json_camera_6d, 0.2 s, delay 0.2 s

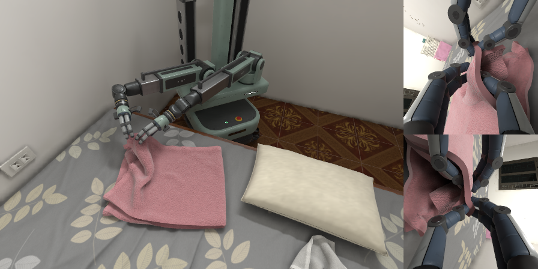R -317 4 882, 35 86 -38, 6 -43 -90, 0, tips 0 -8 146, 12 5 147, -12 4 148. L -268 22 879, -72 64 -27, -16 23 96, 0, tips 0 10 146, 12 -8 147, -12 -6 148. Camera 775, 1 -69 -73
{"right": {"position": [-0.317, 0.004, 0.882], "rotation": [0.935, -0.294, 0.199, 0.058, -0.426, -0.903], "gripper": 0.000, "thumb": [0.000, -0.008, 0.146], "index": [0.012, 0.005, 0.147], "middle": [-0.012, 0.004, 0.148]}, "left": {"position": [-0.268, 0.022, 0.879], "rotation": [-0.676, -0.735, 0.059, -0.161, 0.225, 0.961], "gripper": 0.000, "thumb": [0.000, 0.010, 0.146], "index": [0.012, -0.008, 0.147], "middle": [-0.012, -0.006, 0.148]}}

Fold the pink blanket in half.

{"right": {"position": [-0.317, 0.004, 0.882], "rotation": [0.935, -0.294, 0.199, 0.058, -0.426, -0.903], "gripper": 0.000, "thumb": [0.000, 0.004, 0.141], "index": [0.012, -0.004, 0.143], "middle": [-0.012, -0.006, 0.143]}, "left": {"position": [-0.266, 0.021, 0.872], "rotation": [-0.676, -0.735, 0.058, -0.162, 0.225, 0.961], "gripper": 0.027, "thumb": [0.000, 0.023, 0.146], "index": [0.012, -0.021, 0.146], "middle": [-0.012, -0.022, 0.146]}}
